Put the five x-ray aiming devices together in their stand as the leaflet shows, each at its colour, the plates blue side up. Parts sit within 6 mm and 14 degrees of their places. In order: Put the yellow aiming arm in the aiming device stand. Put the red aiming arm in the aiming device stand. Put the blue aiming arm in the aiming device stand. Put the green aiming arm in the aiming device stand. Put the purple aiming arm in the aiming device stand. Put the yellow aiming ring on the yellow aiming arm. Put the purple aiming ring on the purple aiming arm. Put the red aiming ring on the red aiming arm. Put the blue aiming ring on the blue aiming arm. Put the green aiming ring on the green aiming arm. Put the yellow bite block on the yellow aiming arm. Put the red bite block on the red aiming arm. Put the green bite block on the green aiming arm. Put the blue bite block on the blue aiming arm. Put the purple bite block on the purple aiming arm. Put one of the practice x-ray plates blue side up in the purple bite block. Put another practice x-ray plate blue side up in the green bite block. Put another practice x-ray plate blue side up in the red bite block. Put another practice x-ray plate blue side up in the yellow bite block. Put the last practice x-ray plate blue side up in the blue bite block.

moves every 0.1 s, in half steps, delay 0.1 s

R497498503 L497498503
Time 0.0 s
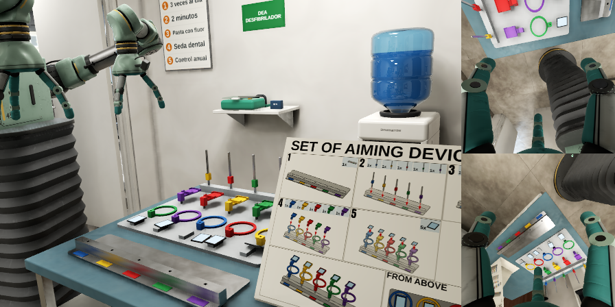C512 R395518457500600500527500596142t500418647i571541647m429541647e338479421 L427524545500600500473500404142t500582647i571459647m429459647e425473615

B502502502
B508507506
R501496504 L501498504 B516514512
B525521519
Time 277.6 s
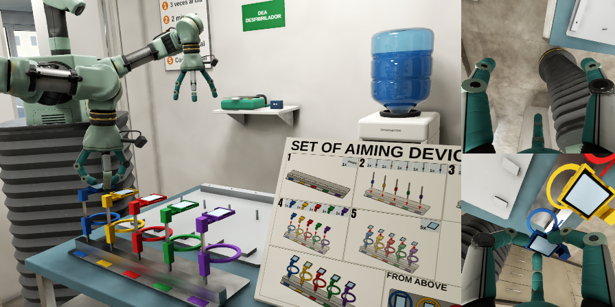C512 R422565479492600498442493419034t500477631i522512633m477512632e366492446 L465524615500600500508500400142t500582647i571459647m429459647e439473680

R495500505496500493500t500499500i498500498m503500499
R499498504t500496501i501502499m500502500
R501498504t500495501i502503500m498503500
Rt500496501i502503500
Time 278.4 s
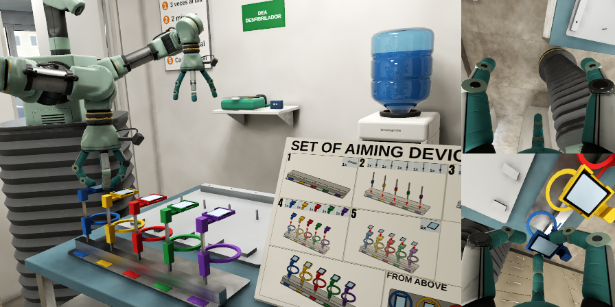C512 R422565479496600495442494419041t500471633i525514633m475514632e365492446 L465524615500600500508500400142t500582647i571459647m429459647e439473680

hold
R498476501t500496501i503502501m497502501
R500448502t500493506i512508511m490506511
R503412497t500487512i512507512m488507513
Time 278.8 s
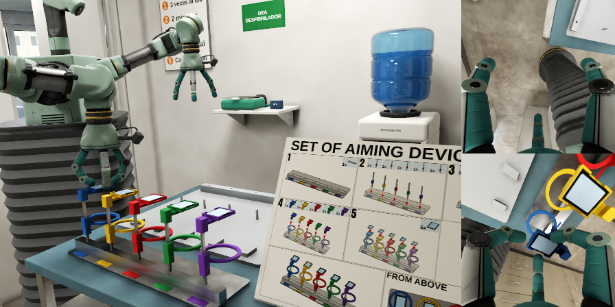C512 R422563479496600495442494419045t500469633i527515634m473515633e365492446 L465524615500600500508500400142t500582647i571459647m429459647e439473680

R509388490t500490510i509505509
R517382482i502501504e510496500
R522390477i500500501e523502500
R522414479
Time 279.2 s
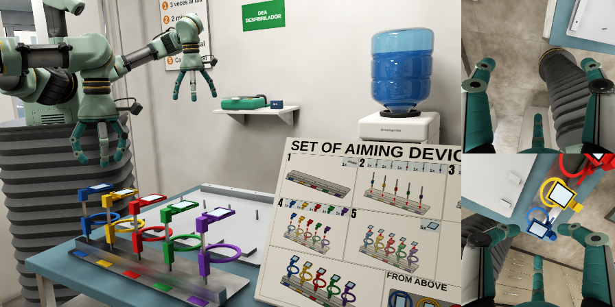C512 R425543477496600495442494419070t500458645i538522646m462522645e365489447 L465524615500600500508500400142t500582647i571459647m429459647e439473680

R516438484t500499500
R506464491
hold
hold
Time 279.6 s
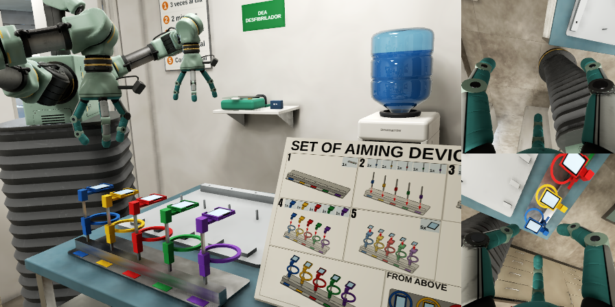C512 R427535474496600495442494419070t500457645i537522645m462522645e367489447 L465524615500600500508500400142t500582647i571459647m429459647e439473680

hold
hold
hold
hold
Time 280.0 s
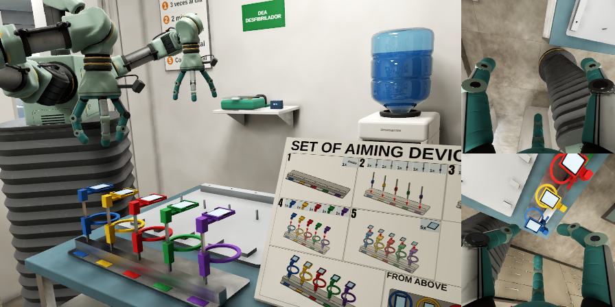C512 R427535474496600495442494419070t500457645i537522645m462522645e367489447 L465524615500600500508500400142t500582647i571459647m429459647e439473680

hold
hold
hold
hold
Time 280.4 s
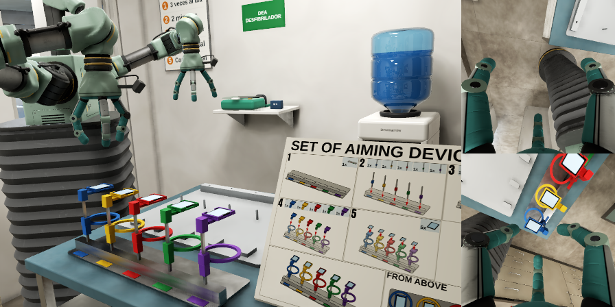C512 R427535474496600495442494419070t500457645i537522645m462522645e367489447 L465524615500600500508500400142t500582647i571459647m429459647e439473680

hold
hold
hold
hold
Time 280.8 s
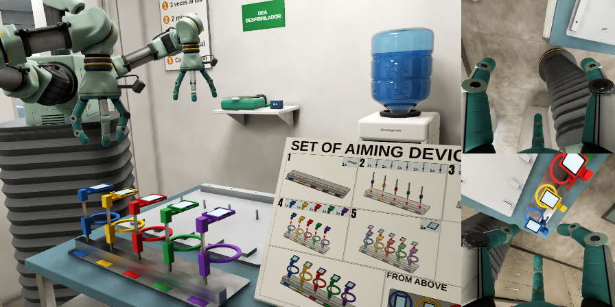C512 R427535474496600495442494419070t500457645i537522645m462522645e367489447 L465524615500600500508500400142t500582647i571459647m429459647e439473680

done
